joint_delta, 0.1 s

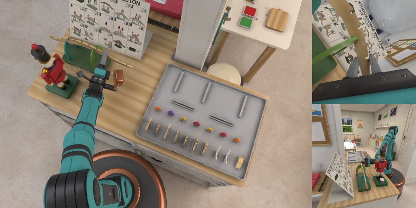R joints -33 -6 142 27 -53 89, 610 265 141, 98 21 6, 1 -30 95, 30. Base. Camera 135 -189 1146, 32 13 -94, 39 -92 1

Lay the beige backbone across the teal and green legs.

R501502501497497504470
